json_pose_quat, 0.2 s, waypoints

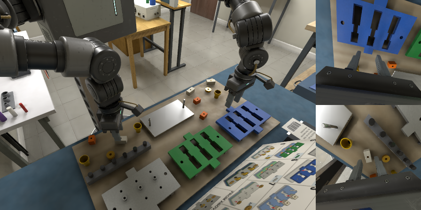R 449 -174 68, 0 0 -100, 72 -69 0, 35. L 642 245 73, 0 0 -100, -15 -99 0, 44. Camera 799 -312 554, -52 48 -71, 68 73 -1
{"right": {"position": [0.449, -0.174, 0.068], "rotation": [0.001, -0.919, -0.394, -0.001], "gripper": 0.035}, "left": {"position": [0.642, 0.245, 0.073], "rotation": [0.000, 0.997, -0.076, -0.001], "gripper": 0.044}}

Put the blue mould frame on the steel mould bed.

{"right": {"position": [0.448, -0.174, 0.067]}, "left": {"position": [0.641, 0.245, 0.068]}}
